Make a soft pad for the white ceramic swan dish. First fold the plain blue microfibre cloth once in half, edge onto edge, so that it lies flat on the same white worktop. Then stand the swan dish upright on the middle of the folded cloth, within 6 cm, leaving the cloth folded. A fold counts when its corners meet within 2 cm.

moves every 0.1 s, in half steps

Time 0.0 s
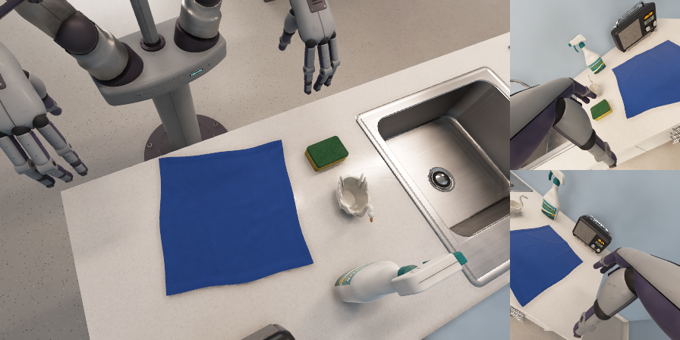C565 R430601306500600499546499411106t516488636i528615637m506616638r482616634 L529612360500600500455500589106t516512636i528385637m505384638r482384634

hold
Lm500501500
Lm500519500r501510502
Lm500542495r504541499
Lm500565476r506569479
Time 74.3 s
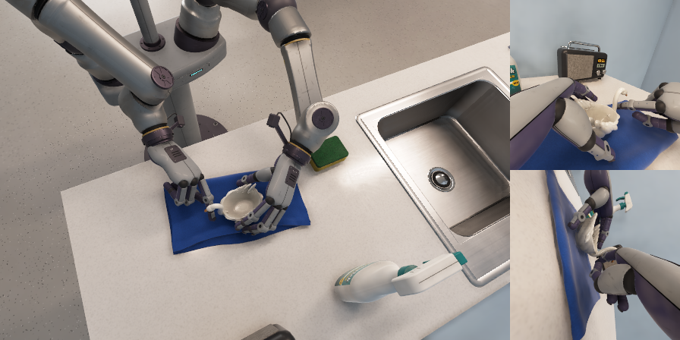C565 R470657296492578438579467448000t536586604i529624632m505528583r489524577 L501655297429568483495519598099t517506637i528392639m506391638r483391634

hold
hold
hold
hold
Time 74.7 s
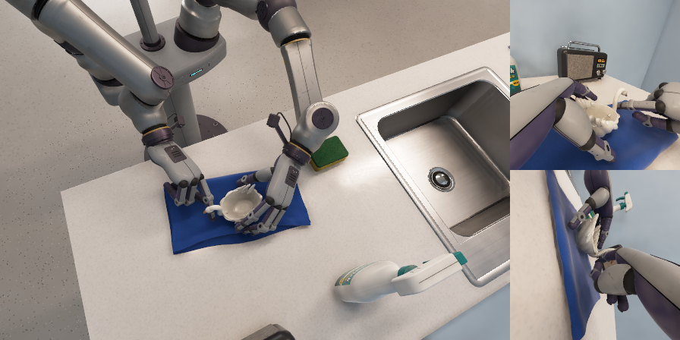C565 R470657296492578438579467448000t536586604i529624632m505528583r489524577 L501655297429568483495519598100t517507637i528390638m506390638r483391634

hold
hold
hold
hold
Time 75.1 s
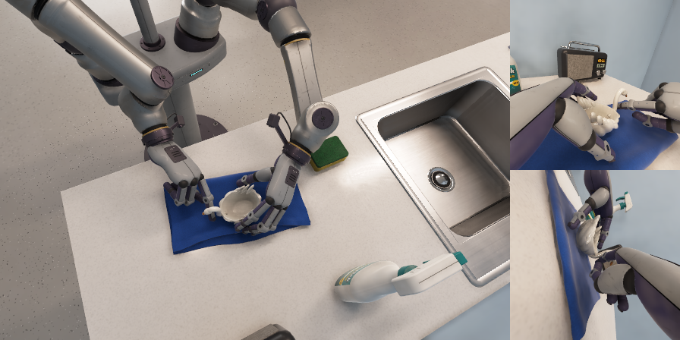C565 R470657296492578438579467448000t536586604i529624632m505528583r489524577 L501655297429568483495519598100t517507637i528390638m505390638r483391634

hold
hold
hold
hold
R501498501
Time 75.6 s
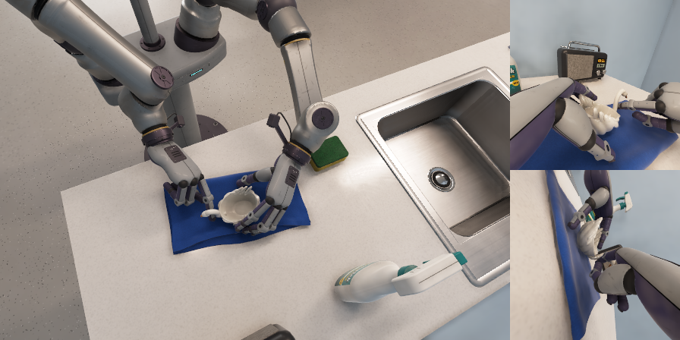C565 R470657296492578438579467448000t536586604i529624632m506528583r489524577 L501655297429568483495519598100t517507637i528390638m506390638r483391634

R501496501
R503496500
R503496500
R504496501
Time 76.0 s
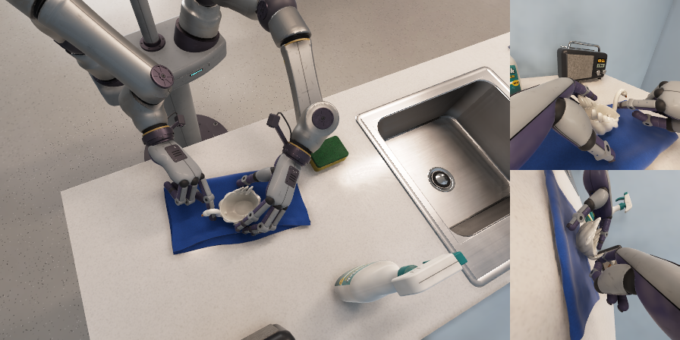C565 R470656296492578438579467448000t536586604i529624632m505528583r489524577 L501655297429568483495519598100t517507637i528390638m506390638r483391634

hold
R501496501
R501496501
hold
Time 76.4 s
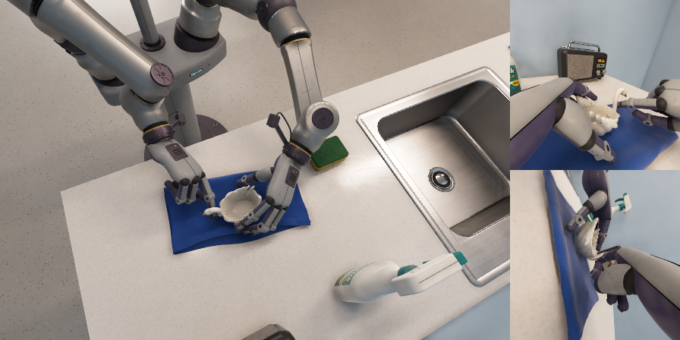C565 R471655296492578438579467448000t536586604i529624632m506528583r489524577 L501655297429568483495519598100t517507637i528390638m505390638r483391634

hold
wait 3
R503498500
R503496500
R503496500
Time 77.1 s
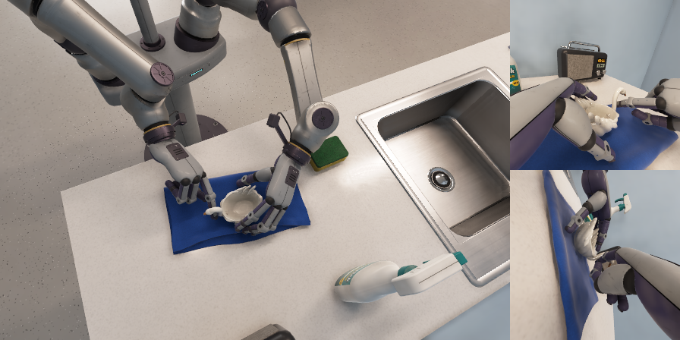C565 R471655296492578438579467448000t536586604i529624632m505528583r489524577 L501655297429568483495519598100t517507637i528390638m505390638r483391634

R503496500
R504496501
R503496503
R503496503
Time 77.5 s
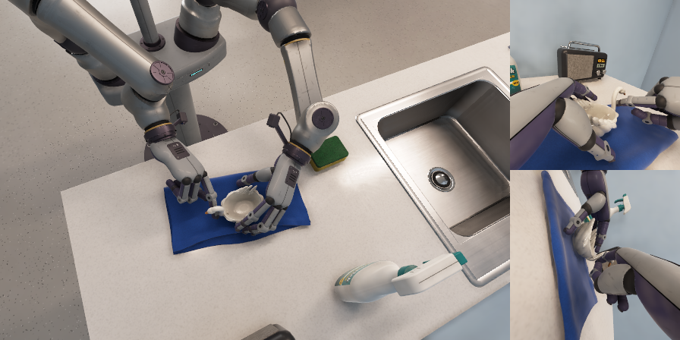C565 R472654296492578438579467448000t536586604i529624632m506528583r489524577 L501655297429568483495519598100t517507637i528390638m505390638r483391634

R503496500
R503496500
R503496500
hold
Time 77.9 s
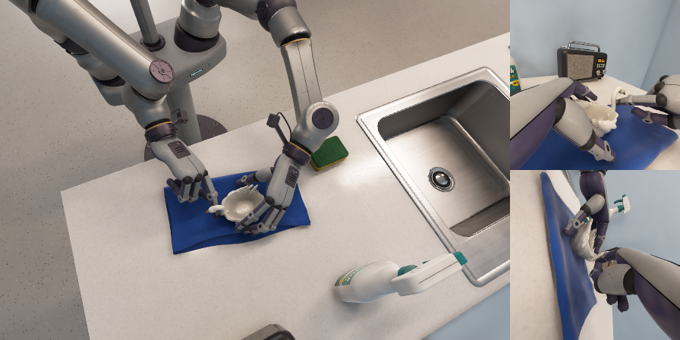C565 R472653296492578438579467448000t536586604i529624632m505528583r489524577 L501655297429568483495519598100t517507637i528390638m505390638r483391634

hold
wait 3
R501500501
hold
R503498503
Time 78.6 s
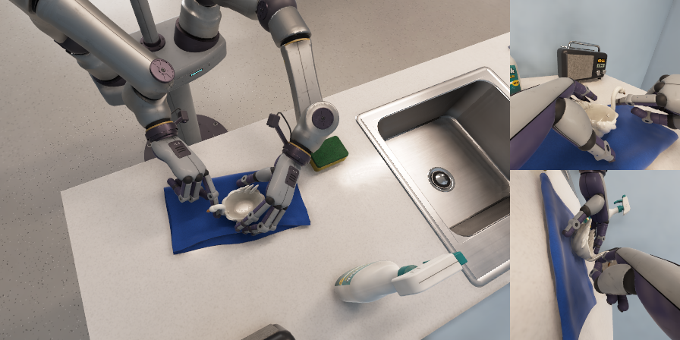C565 R472653297492578438579467448000t536586604i529624632m506528583r489524577 L501655297429568483495519598100t517507637i528390638m505390638r483391634

hold
R503498500
R503500500
R503500500
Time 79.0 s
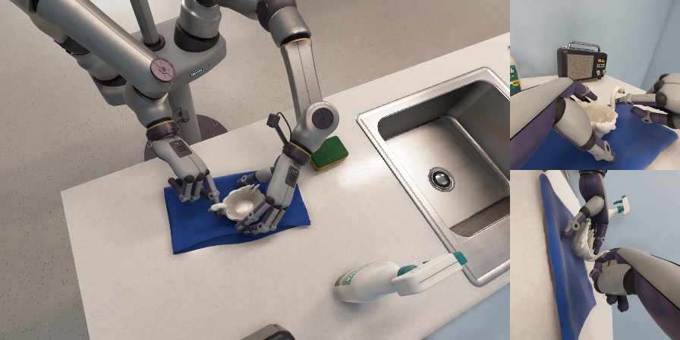C565 R473653297492578438579467448000t536586604i529624632m505528583r489524577 L501655297429568483495519598100t517507637i528390638m506390638r483391634

R503500500
R501500501
hold
hold
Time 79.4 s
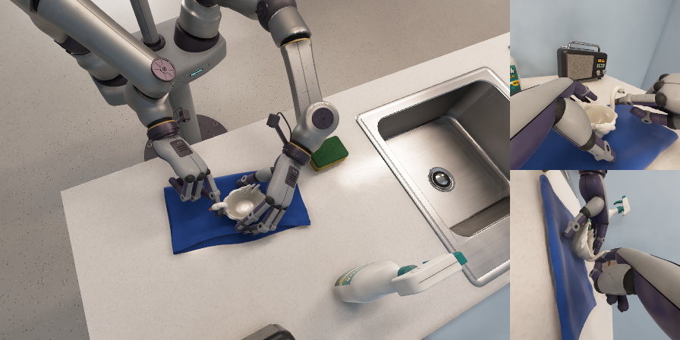C565 R473653297492578438579467448000t536586604i529624633m505528583r489524577 L501655297429568483495519598100t517507637i528390638m506390638r483391634

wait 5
Ri500499501
R499502499
hold
R497500500
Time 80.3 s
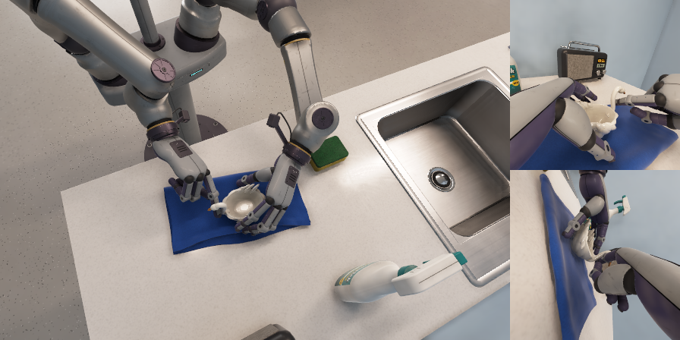C565 R473653297492578438579467448000t536586604i529623633m506528583r489524577 L501655297429568483495519598100t517507637i528390638m506390638r483391634

R497500500i500501499
hold
hold
R499500499
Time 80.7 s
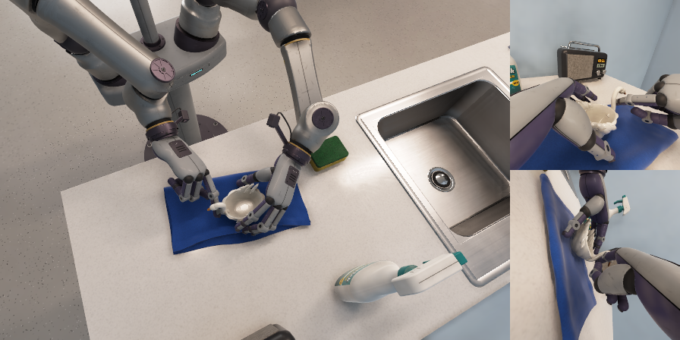C565 R473653297492578438579467448000t536586604i529624633m506528583r489524577 L501655297429568483495519598100t517507637i528390638m505390638r483391634

hold
R497502500
hold
hold
R499500499
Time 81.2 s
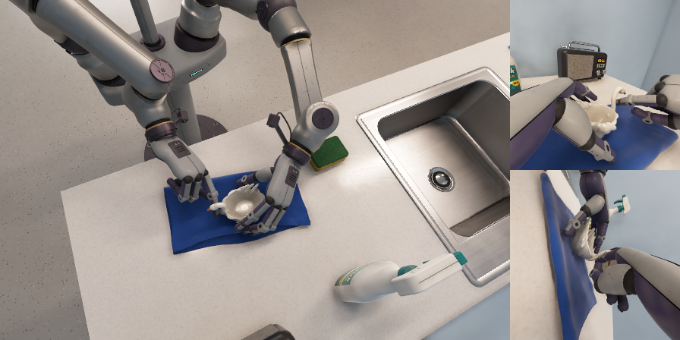C565 R472653297492578438579467448000t536586604i529624633m506528583r489524577 L501655297429568483495519598100t517507637i528390638m506390638r483391634

hold
hold
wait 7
R496502499
hold
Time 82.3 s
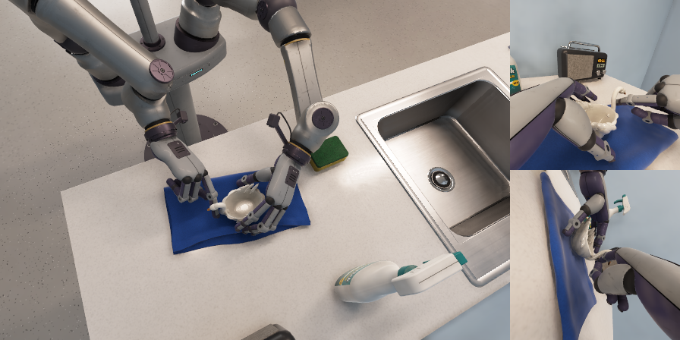C565 R472653296492578438579467448000t536586604i529624632m506528583r489524577 L501655297429568483495519598100t517507637i528390638m505390638r483391634

R494502498
R493504499
hold
R500500500
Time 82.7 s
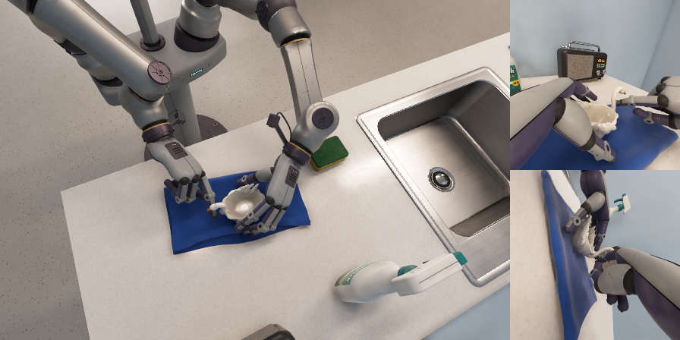C565 R471654296492578438579467448000t536586604i529624632m506528583r489524577 L501655297429568483495519598100t517507637i528390638m506390638r483391634

hold
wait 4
L506492502t500504499i500497499m500496499r500495500
L514480505
L527460508
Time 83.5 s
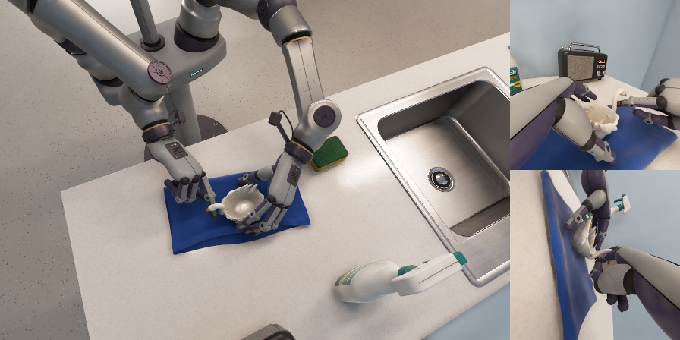C565 R471654296492578438579467448000t536586604i529624632m506528583r489524577 L503653297429569483495519598105t517509636i528388638m505388637r483387634

R499500501 L536442513m500499500
R491500510 L538434523i500499500
R480500520 L533436532
R465494533 L524440542
